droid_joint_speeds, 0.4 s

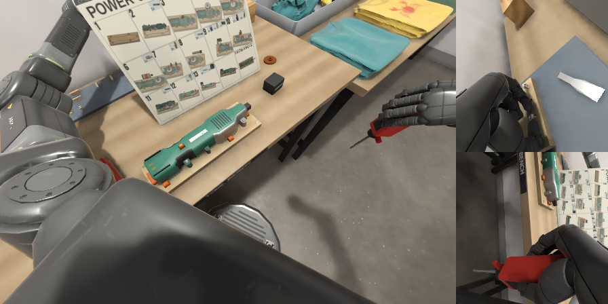R joints 71 59 -43 106 -70 81 104, 470 -209 98, 42 17 -89, -37 93 0, 30, tips 15 24 124, 20 69 125, 5 69 125, -12 69 122, -27 64 109. L joints 68 73 -47 58 99 -62 -50, 542 619 18, 13 11 -99, -92 39 -7, 6, tips 17 -32 106, 18 -63 107, 6 -44 74, -10 -40 65, -21 -39 59. Torso joints 203. Base. Head 26 57. Camera 118 31 406, 37 23 -90, 43 -90 -6

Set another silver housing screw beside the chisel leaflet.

[0.00, 0.00, 0.00, 0.00, 0.00, 0.00, 0.00, 0.85, -0.003, 0.000, 0.000, 0.000, 0.000, 0.000, 0.000, 0.000, 0.000, 0.000, 0.000, 0.000, 0.000, 0.000, 0.000, 0.00, -0.01, 0.00, -0.01, 0.00, 0.00, -0.01, 0.99, -0.002, -0.013, -0.003, 0.001, 0.008, 0.000, 0.000, 0.000, 0.000, 0.000, 0.000, 0.000, 0.000, 0.000, 0.000, 0.000, 0.000, 0.000, 0.000, 0.00, 0.00]
